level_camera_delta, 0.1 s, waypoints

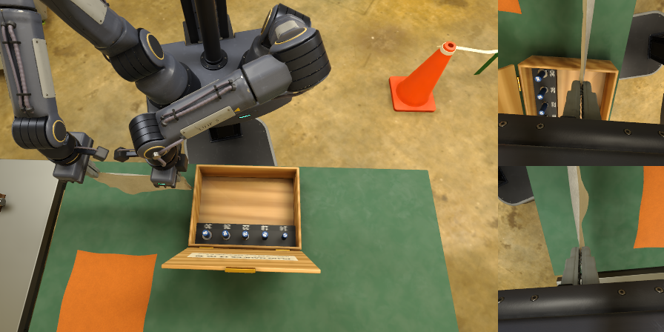R -409 759 289, -1 100 0, -5 0 -100, 2. L -194 761 277, 0 100 -1, 6 1 100, 2. Base. Camera 1002, -1 93 37, 100 1 0

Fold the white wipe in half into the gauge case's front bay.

R602495512500500499501 L602497510500500500501 B500500500
